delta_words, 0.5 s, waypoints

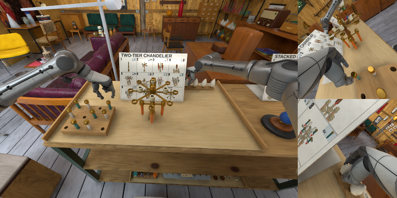R 281 469 695, 0 100 0, -46 0 89, 27, tips 15 30 133, 26 73 136, 7 73 135, -11 44 69. L -222 397 452, 0 100 0, -98 0 -22, 21, tips 14 -25 135, 16 -78 136, 7 -47 80, -11 -44 71. Base. Camera 1334, 0 68 74, 100 0 0

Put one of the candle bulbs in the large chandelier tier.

R up 46 away 1 ccw 3 close 15t501516496i499490498m500491497r500501494 L right 0t500500500i500500500m500500499r500500500 B500500500
